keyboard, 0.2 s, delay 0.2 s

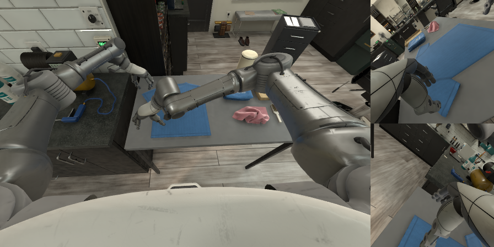R -168 515 317, 0 100 0, -100 0 -5, 104, tips 9 -10 133, 25 112 135, 6 113 135, -11 113 131. L -256 529 607, 0 100 0, -100 0 -5, 45, tips 14 -20 134, 25 -81 135, 6 -81 135, -11 -82 131. Base. Camera 613, 0 84 54, 100 0 0

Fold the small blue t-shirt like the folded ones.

R> f5 x20 thumb 1 7 0 index 0 -6 -1 middle 0 -6 0 ring 0 -7 0 L> f3 e1 l1 x11 thumb 0 1 0 index 0 2 0 middle 0 2 0
